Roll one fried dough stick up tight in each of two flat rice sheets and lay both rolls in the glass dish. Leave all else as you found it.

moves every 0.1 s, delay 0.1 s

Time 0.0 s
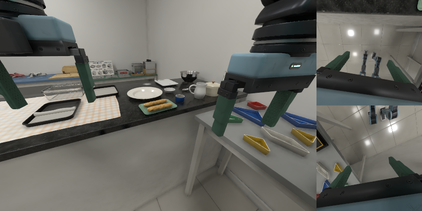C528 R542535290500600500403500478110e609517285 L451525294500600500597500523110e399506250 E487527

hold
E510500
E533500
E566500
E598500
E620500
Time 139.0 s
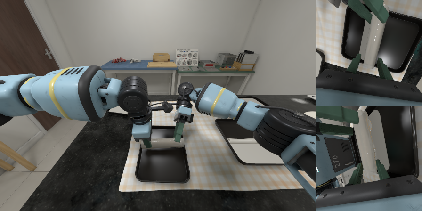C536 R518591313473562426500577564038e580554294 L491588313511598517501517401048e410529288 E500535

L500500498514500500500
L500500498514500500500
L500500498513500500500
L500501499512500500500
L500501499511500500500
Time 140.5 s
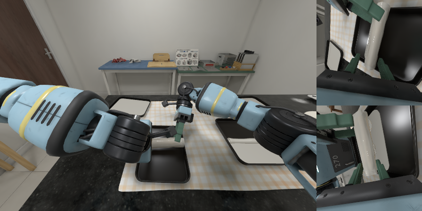C536 R518591313473562426500577564038e580554294 L491589312511581557501557418053e411524287 E500535

L499506501
L499506503
L499506503
L499505502
L500503501
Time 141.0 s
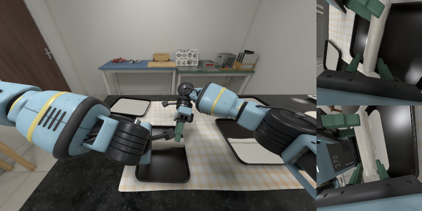C536 R518591313473562426500577564038e580554294 L491593313511581558501558418050e411527288 E500535

L500501501
hold
hold
L500500500500500500497
hold
hold
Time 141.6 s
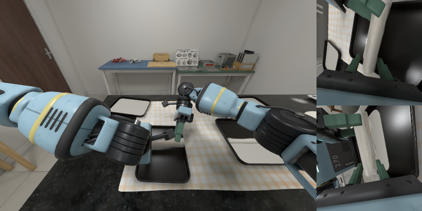C536 R518591313473562426500577564038e580554294 L491593313511581558501558418047e411527288 E500535

L500500500500500500497
hold
L500500500500500500497
hold
L500500500500500500497
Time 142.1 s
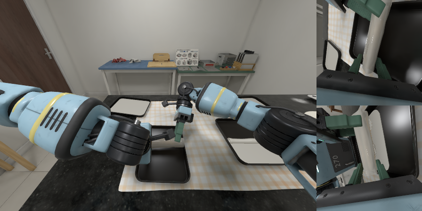C536 R518591313473562426500577564038e580554294 L491593313511581558501558418041e411527288 E500535

hold
L500500500500500500497
hold
L500500500500500500497
hold
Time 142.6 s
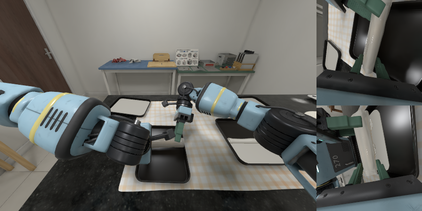C536 R518591313473562426500577564038e580554294 L491593313511581558501558418033e411527288 E500535

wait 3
R500500500500500500509 L500499500
L500498501
R500498502 Le501495499
R500497504 L500498501500500500497
R500498504 L500498501500500500496
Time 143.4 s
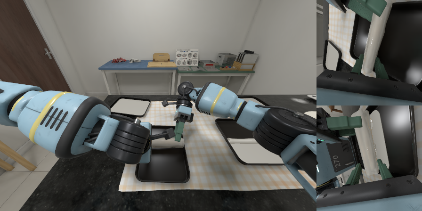C536 R518591314473562426500577564047e580554294 L491593314511581558501558419032e411527288 E500535

R500499503501499500500 L499499501
R500498503505500500500 L499499501500500500497
R500496502509500500500 L500499500
R500495502511500500500
R500496501511500500500
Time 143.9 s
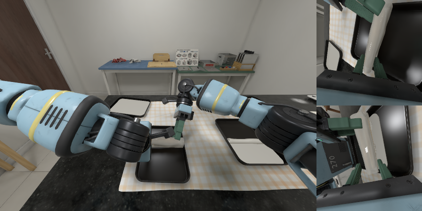C536 R518590315474568432499570571047e580552294 L491592314511581558501558418027e411526288 E500535

R500496501511500500500
R501496501512500500500
R500497500513500500500
R500499499514500500500
R500499499515500500500e516488494
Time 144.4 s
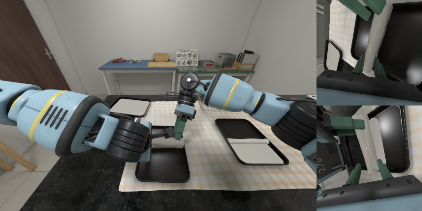C536 R518588316474582449499552585047e588547292 L491592314511581558501558418027e411526288 E500535

R500500499515500501500
R500499498516500501500
R500499498516500500500
R500499498516500500500
R501500498517500500500
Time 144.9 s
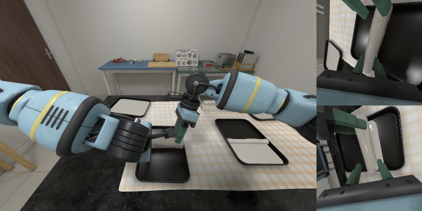C536 R517588315473593476499525597047e597542288 L491593314511581558501558418027e411526288 E500535

R501500498517500500500
R501500498517500500500
R500500497517500500500e512491492
R500500497517500500500
R500500497516500500500
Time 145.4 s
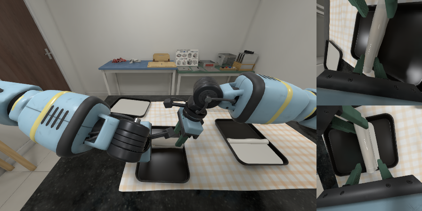C536 R518588314473596507499492600047e604538284 L491593314511581558501558418027e411527288 E500535

R500501498515500501500
R500501499514500501500
R500501498514500500500
R499500498513500500500
R500500499513500500500
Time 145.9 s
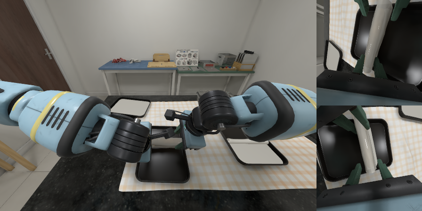C536 R518589312472590533499465594047e609537281 L491593314511581558501558418027e411527288 E500535

R501500499512500500500e503498498
R501501498511500500500
R500501499511500500500
R500501499510500500500
hold
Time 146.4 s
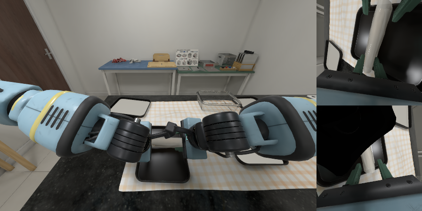C536 R518589312472580552499445584047e610537280 L491593314511581558501558418027e411526288 E500535

R500500499502500500500
hold
hold
R500502502
R500504503
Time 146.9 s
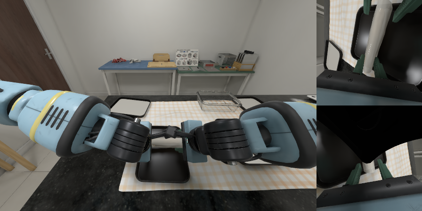C536 R518589312472578555499442582047e610538280 L491593314511581558501558418027e411526288 E500535

R500505504
R500506504
R500506503
R499505502
R499505503
